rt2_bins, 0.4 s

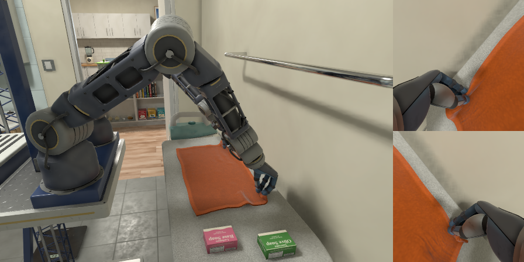R 768 -163 902, -9 0 -100, 100 3 -9, 0, tips 13 30 106, 18 38 104, 3 41 107, -11 38 103. L 759 185 899, -9 0 -100, -100 -3 9, 1, tips 13 -29 105, 18 -43 106, 3 -42 106, -11 -39 102. Camera 449 -755 1355, 16 92 -36, 98 -18 -1

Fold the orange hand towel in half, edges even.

0 110 127 148 126 130 128 255 129 137 124 128 124 126 129 124 126 128 128 128 110 127 148 128 129 128 255 128 125 127 128 129 127 128 128 128 128 128 128
